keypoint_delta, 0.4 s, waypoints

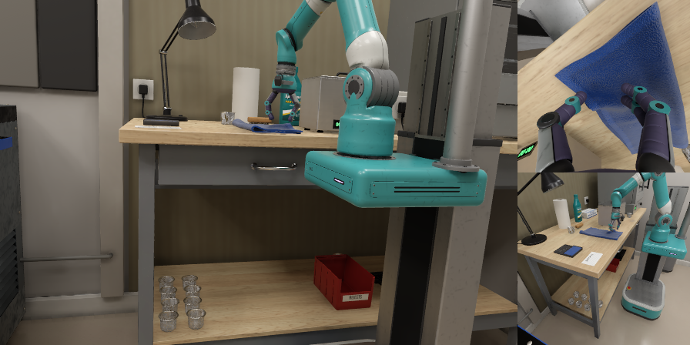R 70 27 1240, -4 100 0, -97 -4 26, 45, tips 0 -30 122, 10 29 123, -10 30 123. Camera 976, 1 16 99, 100 -5 0

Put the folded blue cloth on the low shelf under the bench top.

R494500488478500465527500547t500500500i500500500m500500500
